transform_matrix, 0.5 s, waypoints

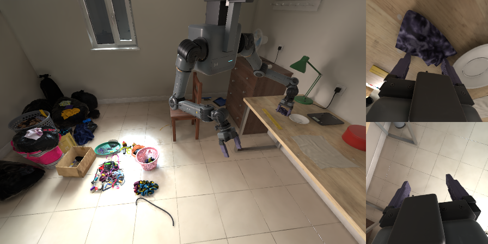R 445 -249 963, 57 0 -82, 0 -100 0, 94. L 338 622 814, 0 0 -100, 100 2 0, 80. Base. Camera 765 -820 1607, -65 47 -60, 59 81 0
right matrix: 0.824 0.003 0.567 0.445 0.001 -1.000 0.003 -0.249 0.567 -0.001 -0.824 0.963; gripper: 0.094
left matrix: -0.019 1.000 -0.004 0.338 1.000 0.019 -0.002 0.622 -0.002 -0.004 -1.000 0.814; gripper: 0.080
base: 0.000 0.000 0.000

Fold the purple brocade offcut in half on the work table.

left matrix: 0.031 1.000 -0.004 0.337 1.000 -0.031 -0.001 0.621 -0.001 -0.004 -1.000 0.825
